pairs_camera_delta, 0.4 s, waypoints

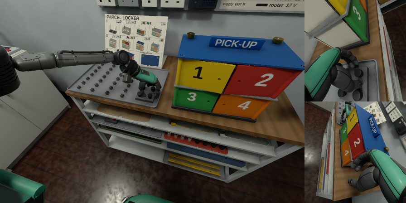R 496 -18 259, 3 67 74, -70 -51 49, 25, tips 15 27 125, 24 67 126, 6 67 125, -10 41 66, -21 39 60. L -11 -37 620, 3 67 74, -98 15 -9, 38, tips 15 -20 124, 24 -73 125, 7 -73 125, -10 -40 67, -21 -39 60. Base. Head 15 40. Camera 481, -4 -67 -74

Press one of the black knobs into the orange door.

R: grip=-1 thumb thumb_x=+0 thumb_y=+1 thumb_z=+0 index index_x=+0 index_y=+0 index_z=+0 middle middle_x=+0 middle_y=+0 middle_z=+0 ring ring_x=+0 ring_y=+0 ring_z=+0 little little_x=+0 little_y=+0 little_z=+0 | L: position x=+0 y=+5 z=+6 rotation rx=+0.1 ry=+0.0 rz=+0.0 grip=-2 thumb thumb_x=+0 thumb_y=-3 thumb_z=+0 index index_x=+0 index_y=+2 index_z=+0 middle middle_x=+0 middle_y=+2 middle_z=+0 ring ring_x=+0 ring_y=+0 ring_z=+0 little little_x=+0 little_y=+0 little_z=+0 | base forward=+0 left=+0 turn_left=+0.0
